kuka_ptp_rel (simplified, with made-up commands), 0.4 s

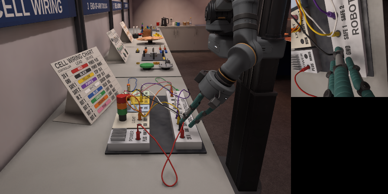R joints -50 -36 63 94 152 -55 16, 331 438 88, 48 -26 -84, -79 -54 -28, 28. Torso joints 859. Base. Camera 458 1173 475, 3 -93 -37, -100 -2 -2

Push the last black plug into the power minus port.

PTP_REL {A1 7.22, A2 -9.66, A3 -17.73, A4 18.48, A5 -8.97, A6 6.85, A7 1.67}
GRIP(22.9)
